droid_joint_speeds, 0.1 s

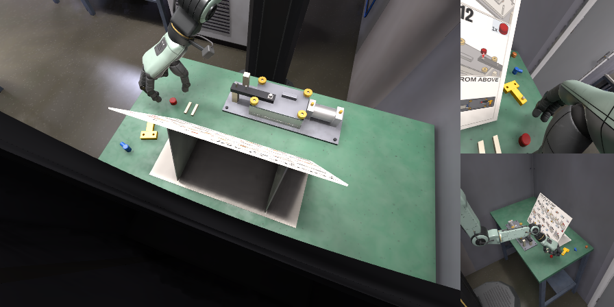R joints 15 3 85 -26 -58 44, 562 -189 877, 2 -2 -100, 63 -78 3, 68, tips 20 12 149, 30 97 150, 8 100 150, -14 48 79. Torso joints 844. Base. Camera 914 135 1405, -37 -14 -92, -33 94 -1

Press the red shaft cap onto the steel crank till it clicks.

[0.01, 0.01, -0.07, -0.01, 0.06, 0.02, 0.57, 0.000, 0.035, 0.000, 0.000, -0.032, 0.000, 0.000, -0.041, 0.000, 0.000, 0.000, 0.000, 0.000, 0.000, 0.000, 0.00]
